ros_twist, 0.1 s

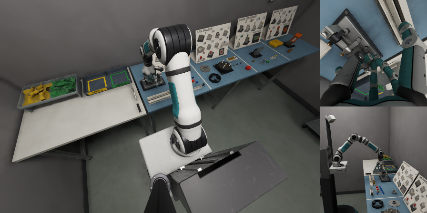R 628 -16 116, -4 0 -100, 1 100 0, 5, tips 0 -10 146, 89 -29 145, 6 9 146, -6 9 146, -97 -31 142. Base. Camera 4 160 783, 46 -20 -87, -39 -92 0

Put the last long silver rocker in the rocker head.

twist: {linear: {x: 0.086, y: -0.027, z: 0.004}, angular: {x: 0.02, y: -0.05, z: -0.02}}
gripper: {position: 0.017}
thumb: {thumb_x: 0.000, thumb_y: 0.000, thumb_z: 0.000}
index: {index_x: 0.000, index_y: 0.000, index_z: 0.000}
middle: {middle_x: 0.000, middle_y: 0.000, middle_z: 0.000}
ring: {ring_x: 0.000, ring_y: 0.000, ring_z: 0.000}
little: {little_x: 0.000, little_y: 0.000, little_z: 0.000}
cmd_vel: {linear: {x: 0.000, y: 0.000}, angular: {z: 0.00}}
